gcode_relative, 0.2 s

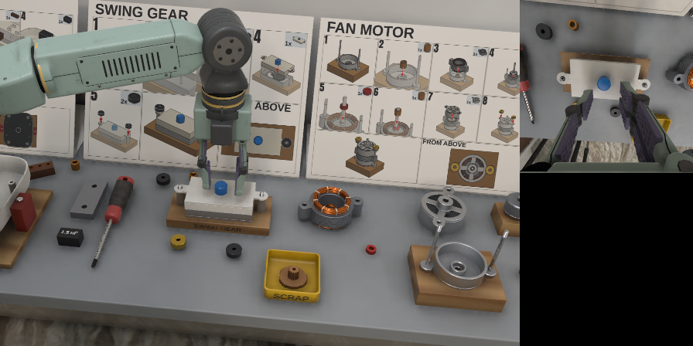R 657 -402 97, 0 0 -100, -10 -99 0, 40. Camera -65 -363 686, 78 -11 -62, -10 -99 5

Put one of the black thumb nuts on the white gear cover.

G91 G1 X-40.1 Y-7.5 Z3.4 A0.0 B0.0 C7.1 S40.3
